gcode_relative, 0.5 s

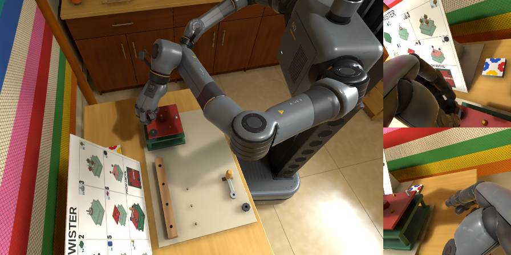R 526 -115 117, -9 80 -60, 100 9 -3, 96, tips 17 -13 122, 29 106 123, 6 107 125, -18 107 121. L 618 135 178, 0 -1 -100, -51 -86 1, 18, tips 16 -28 123, 25 -63 125, 6 -63 124, -13 -42 57. Base. Camera 508 615 827, -4 -55 -84, -100 4 2

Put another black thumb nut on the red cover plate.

T2 G91 G1 X9.4 Y-41.9 Z-6.7 A0.1 B0.1 C18.1 S3.4
